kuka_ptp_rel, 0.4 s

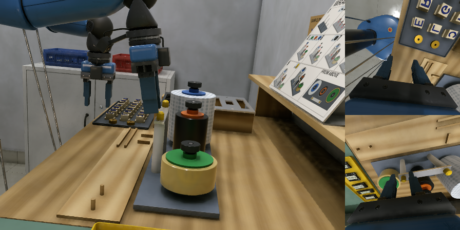R joints -2 -4 107 0 -93 2, 451 -206 158, 18 0 -98, 1 100 0, 34. L joints -34 -24 111 0 -87 -51, 247 106 83, -1 1 -100, 99 10 -1, 52. Torso joints 843. Base. Camera 525 -860 303, -5 97 -24, 99 7 8

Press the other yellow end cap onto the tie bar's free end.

R: PTP_REL {A1 1.66, A2 -6.05, A3 8.85, A4 0.29, A5 -2.70, A6 -1.66}
R: GRIP(74.2)
L: PTP_REL {A1 0.05, A2 0.00, A3 -0.01, A4 0.01, A5 0.00, A6 -0.05}
